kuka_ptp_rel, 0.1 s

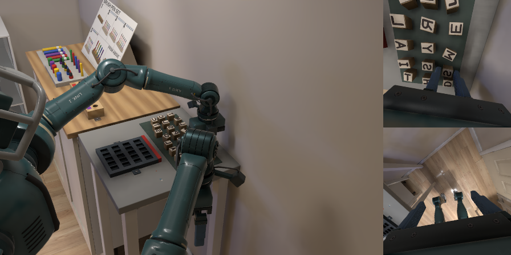R joints 100 18 -72 80 -83 113 -115, 478 -65 169, 0 0 -100, 0 -100 0, 110. L joints -63 147 35 56 -48 75 -70, 587 374 31, 0 0 -100, 97 25 0, 31. Torso joints 302. Base. Camera 359 -667 837, 14 82 -56, 99 -14 3

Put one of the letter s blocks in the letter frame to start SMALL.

; hold
